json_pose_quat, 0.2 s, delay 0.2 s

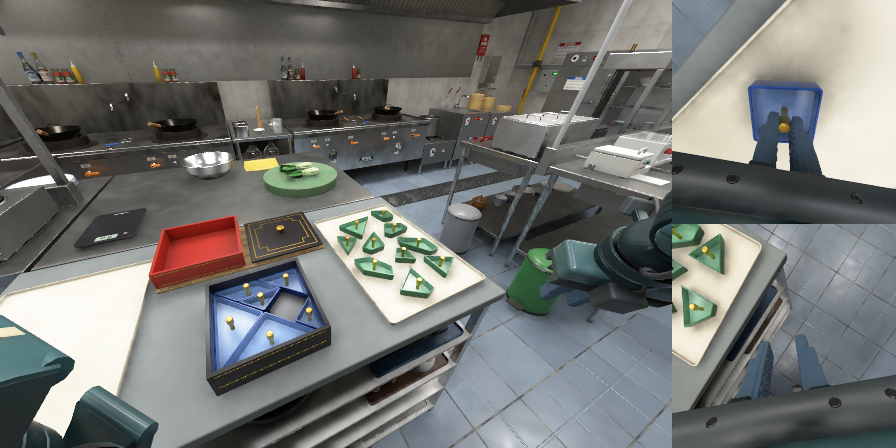R 477 -212 1018, 42 0 -91, 0 -100 0, 25. L 75 753 863, -1 -13 -99, 99 -13 0, 12. Base. Head 21 33. Camera 112 32 1319, 78 30 -55, 36 -93 0
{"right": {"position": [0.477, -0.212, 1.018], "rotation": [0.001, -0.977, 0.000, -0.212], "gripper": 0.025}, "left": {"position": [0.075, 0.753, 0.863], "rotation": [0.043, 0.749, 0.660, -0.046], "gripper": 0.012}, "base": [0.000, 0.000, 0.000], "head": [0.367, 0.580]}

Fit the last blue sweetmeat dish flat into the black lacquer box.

{"right": {"position": [0.476, -0.212, 1.018]}, "left": {"position": [0.085, 0.740, 0.933], "rotation": [0.043, 0.753, 0.655, -0.046], "gripper": 0.000}}
